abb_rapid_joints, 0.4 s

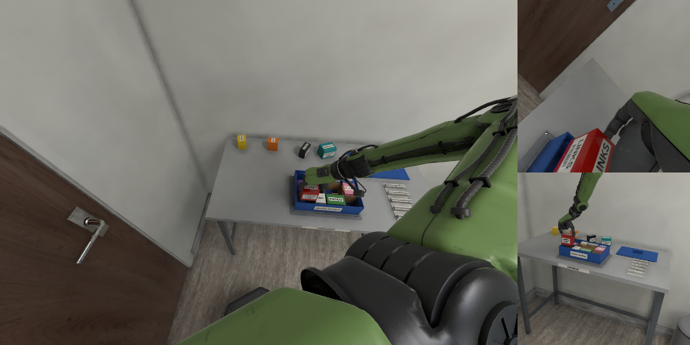R joints -52 103 105 10 46, 393 -382 149, 22 -13 -97, 50 87 0, 40, tips 15 8 125, 15 81 126, 6 44 66, -10 41 59. Torso joints 825. Base. Head -25 52. Camera 118 -32 753, 56 -26 -79, -42 -91 0
MoveAbsJ [-52.5,103.0,105.4,10.1,46.2], vmax, fine, tool0;
g_MoveTo 39.9;
Set_thumb [14.7,7.6,124.7];
Set_index [15.1,81.2,125.8];
Set_middle [6.5,43.7,66.2];
Set_ring [-10.4,41.5,59.2];
Set_torso [825.1];
Set_base [0.0,0.0,0.0];
Set_head [-25.1,52.1];

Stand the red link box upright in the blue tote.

MoveAbsJ [-52.3,103.2,105.6,10.0,46.4], vmax, fine, tool0;
g_MoveTo 25.3;
Set_thumb [15.1,13.5,124.7];
Set_index [14.9,75.6,125.4];
Set_middle [6.5,43.7,66.1];
Set_ring [-10.4,41.5,59.1];
Set_torso [807.4];
